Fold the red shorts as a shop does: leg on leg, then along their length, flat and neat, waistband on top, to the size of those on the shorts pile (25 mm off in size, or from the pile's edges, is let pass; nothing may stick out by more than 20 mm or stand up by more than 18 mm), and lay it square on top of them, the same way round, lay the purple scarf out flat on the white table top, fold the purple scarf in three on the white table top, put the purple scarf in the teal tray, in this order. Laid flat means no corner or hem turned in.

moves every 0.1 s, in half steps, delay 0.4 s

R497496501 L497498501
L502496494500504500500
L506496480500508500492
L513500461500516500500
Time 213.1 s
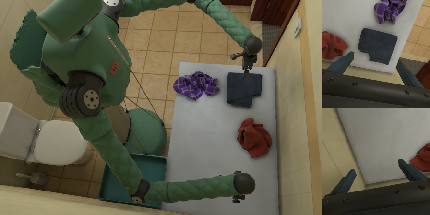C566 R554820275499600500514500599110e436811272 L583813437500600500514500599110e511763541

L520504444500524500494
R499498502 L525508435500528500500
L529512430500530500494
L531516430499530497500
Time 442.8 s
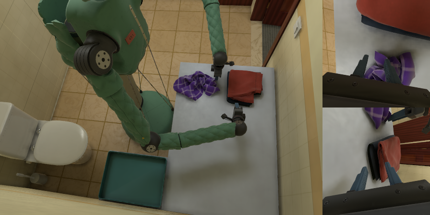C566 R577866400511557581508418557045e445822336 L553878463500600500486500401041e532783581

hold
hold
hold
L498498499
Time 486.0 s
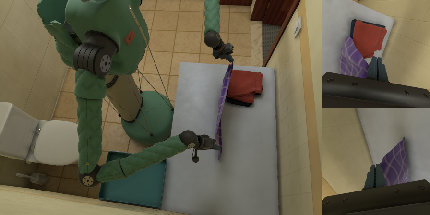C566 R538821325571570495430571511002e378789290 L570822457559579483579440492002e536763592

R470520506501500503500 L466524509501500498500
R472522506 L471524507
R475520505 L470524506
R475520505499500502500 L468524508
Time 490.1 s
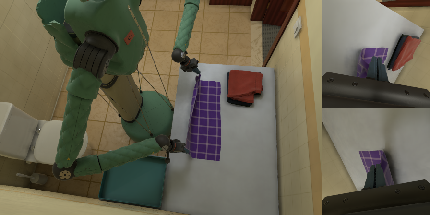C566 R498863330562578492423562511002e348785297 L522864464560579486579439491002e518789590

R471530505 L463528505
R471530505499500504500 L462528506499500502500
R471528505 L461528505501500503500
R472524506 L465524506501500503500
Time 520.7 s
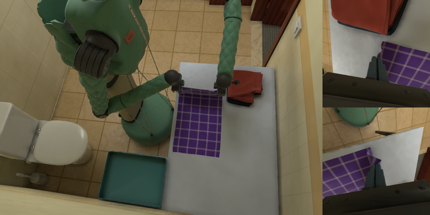C566 R490852432518596521512476596002e364842396 L552853423503597523486523404002e565757530

R491518444517498499500 L492516442516500498500
R492522447517498499500 L493522445516500498500
R492524450517498499500 L493524448517500497500
R492528454515498503500 L493528452515500495500
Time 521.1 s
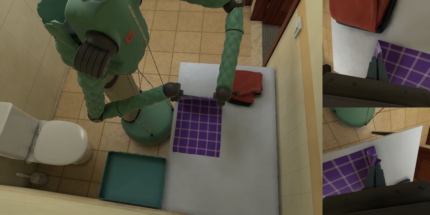C566 R489853419520593532511465593002e358840389 L551853410505594535487535407002e566758510

R494532458513498502500 L493532455514500497500
R496538459513498502500 L494538458514502497500
R496542459514498504500 L495542461512502496500
R495542463514498504500 L494544465512500496500
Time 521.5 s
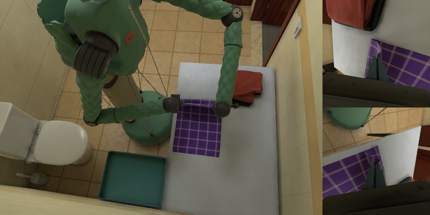C566 R487858407519587545509453588002e353838383 L549858398506588546488547412002e563762491

R496542466513498502500 L496544469511500498500e459526423
R495546471512498500500 L497544472511500498500
R495546475511498502500e514504493 L496544476511500498500
R495538482508498503500 L495536485508502498500
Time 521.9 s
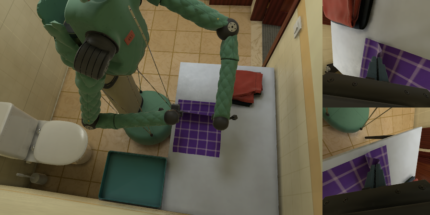C566 R486867398516583554509444583002e352836377 L548867389507583555489556418002e556767474

R497524491506500502500 L498522492504502498500
R498512499 L498510499
L499502502
hold
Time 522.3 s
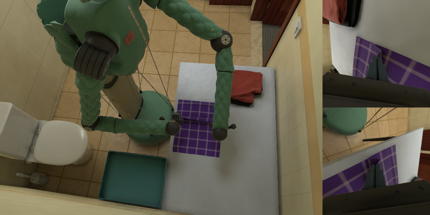C566 R486877391514577562509437577002e352836375 L548878383508578563489563423002e548773460

hold
hold
hold
L499498502
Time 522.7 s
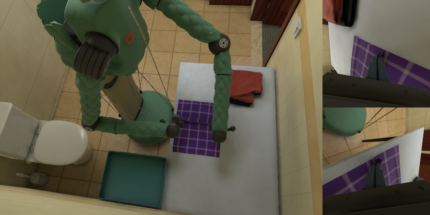C566 R486880391514576563509436576002e352836375 L548880382509577563489564424002e545775457

R499498504 L499498504
hold
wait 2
R498496503503498499500 L499494502506500499500
R499492502508498498500 L500492500510500499500
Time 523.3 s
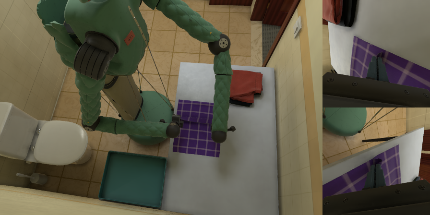C566 R486880391514576563509436576002e352836375 L548880382509577563489564424002e545775457

R497490501516500498500 L498488499516500498500
R496488499521500497500 L500486500519500496500
R496484499524498496500 L499484497525500495500
R497484501525498498500 L499484497525500495500
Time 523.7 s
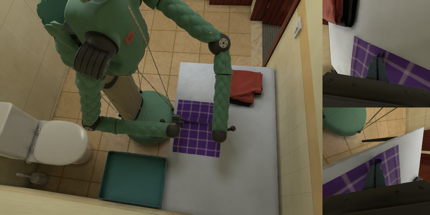C566 R486880391514576564509435576002e353836375 L548880382509576564489565425002e544775457

R500484500525498498500 L499482497524500496500
R500486500523498498500 L500484500524502496500
R497490501516498498500e516508505 L500488500518502498500e463498447
R497492501511500498500 L497490501511500498500e471490453
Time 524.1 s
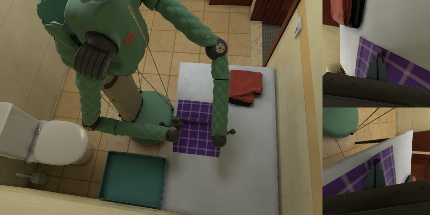C566 R485878390515566574507425566002e353836375 L548878381510566575491575435002e539776449

L500490500507500497500
hold
hold
hold
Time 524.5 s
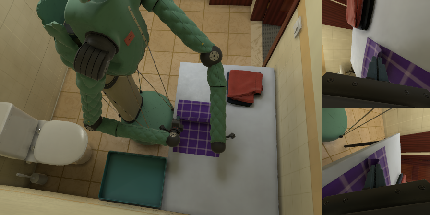C566 R485875390515553583504415553002e355837376 L548875380511552585492585448002e533776439

hold
R498496496500500500508 L497496498497502501507
R497496491499500502515 L496496495494502501514
R498496489 L495498492
R498496492497500501517 L495498492496500499503
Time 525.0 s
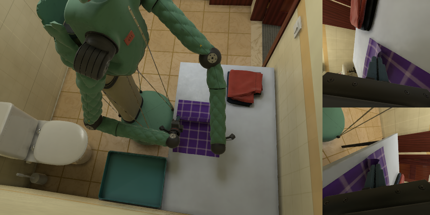C566 R486875390516551585504414551002e355837377 L548875380512549586493587451002e531775437

R497496491497500501500 L495498492494500501500
R497496491494500501503 L497496493494500501503
R498496492 L495496492
R499496494496500499500 L497494493497500501500
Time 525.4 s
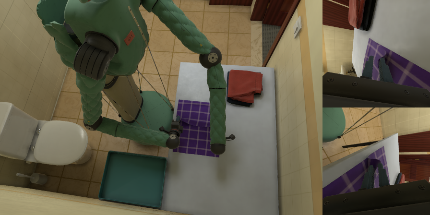C566 R485875388516551585505414551017e355837376 L548875379512551585493586449016e531775436

L497496498497500501500
R500498500
R499498502
hold
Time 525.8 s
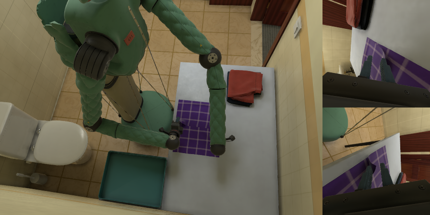C566 R485874386515553583505416553022e355837374 L547875376512554583492584446022e531775436

hold
hold
L498496503
hold
hold
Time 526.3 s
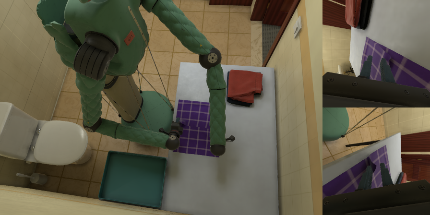C566 R485874385515554582505416554022e354837374 L547874376512555583492583446022e531774436

R497496491494500501505 L497494491494500501505
R495492475489500502507 L495490478488500500507
R491488458482502502500 L493484460483500501500
R489484447476502504505 L493482448476500504506e493482478
R489480443473500504500e500490457 L491480441472500503500
R491480444472500503503 L490480446472500503504
R491480449472500503500 L492478450471500505500
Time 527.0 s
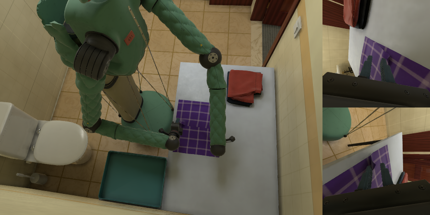C566 R484874382515558580506418557029e354836371 L546874373511558580492581442028e531774436

R491478451471500505504 L495476456471500505503
R494478458471502505500 L495476461472500503500
R494478465475502502500 L493478467473500504500
R494480472479500503500 L496480476479498503500
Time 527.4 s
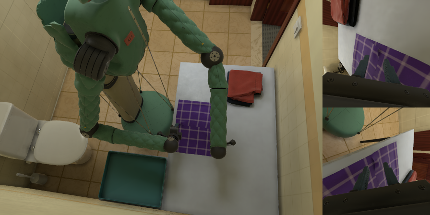C566 R482871370514572568508431572037e352833363 L545870361510572568490569428038e533769434

R497486483484500502500 L497486486486500503500
L496492495492500502500
R498496499497500501504 L499496502497500501504
R499496502
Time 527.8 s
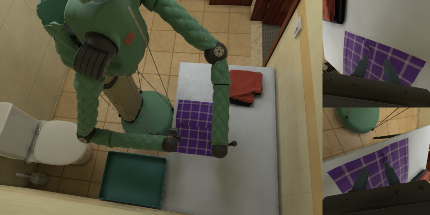C566 R481866360512585552511447584041e350829354 L544866351508585552488552416041e538766438

L498496503
R498498503500500500497 L498496503500500500497
hold
hold
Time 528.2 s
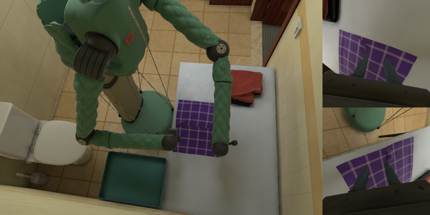C566 R481865358511588546512453588041e350828352 L544865349506589546488546412041e540765440

hold
R498498492496500499500 L497498493496500499500
R498498482492500502500 L497500483490500501500e488500485
R495500471486500503500e510496480 L493502471484500502500
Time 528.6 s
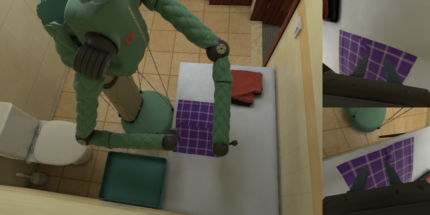C566 R481865358511588545512453588042e350828351 L544865349506588546487547412042e540765440

R495504463479500503500 L495504461479500503500
R495508461476500504500 L492508457476500504500
R495510461476500504500 L493510460475500502500
R494514465475500505500 L494514462475500502500
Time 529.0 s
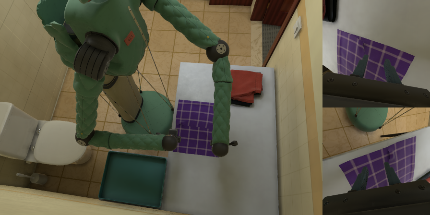C566 R481865356511590543512456589042e350828350 L543865347506590543487544411042e540765440

R496516469473500504500 L496514466475500502500
R499520473473500504500 L494520472475500502500
R498526477477500506500 L494528477475500502500
R498540482480500506500 L498540482477500502500e484530502
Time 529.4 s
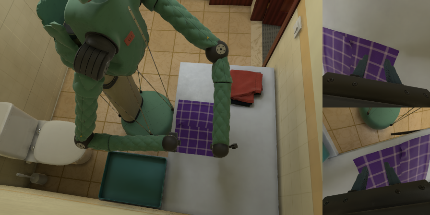C566 R480867347508596528513471595042e350825345 L542867338504596528487529405042e539767440

R498554484482500505500 L499552487482500502500
R498550489487500506500 L498550492486500503500
R497536493492500505500 L499536494490500501500
R498518499496500502500 L498516499
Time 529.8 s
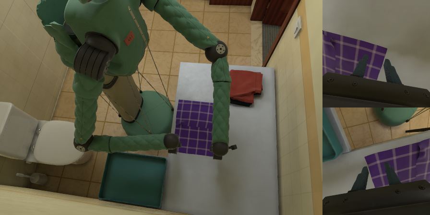C566 R479872341504599510513489598042e351824341 L541872331502599511486511402042e539771443

hold
L499496504
hold
hold
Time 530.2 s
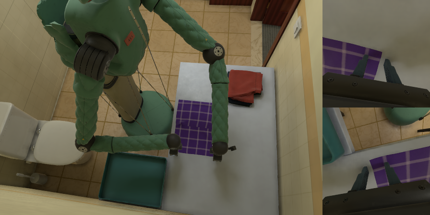C566 R479883338500600501514499599042e352825341 L541883328500600500486500401042e536777445

L499496502
L500496500
hold
hold
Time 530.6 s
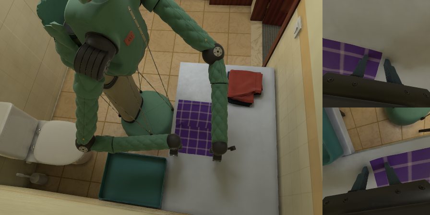C566 R479884338500600500514500599042e353825341 L541884328501600500486500401042e536778445

hold
R498498503
R498500503 L499498502
R501502503 L499500502
R501502503 L498502503
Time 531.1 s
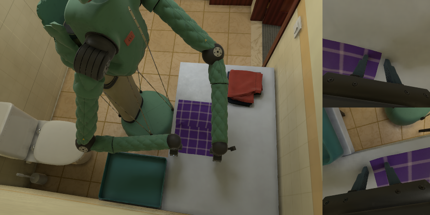C566 R479884337500600500514500599042e353825341 L541884328501600500486500401042e536778445

R499502502 L498502503
R499502502 L498502503
R499502502 L499502502
R499502502 L498502503
hold
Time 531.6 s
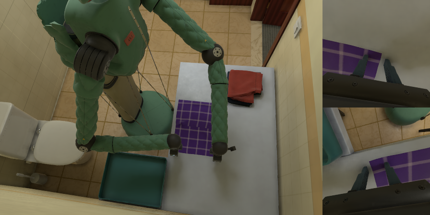C566 R479884338500600500514500599042e353825341 L541885328501600500486500401042e535778444

hold
R499504502498500499486 L499502502499500502487
hold
R498502503
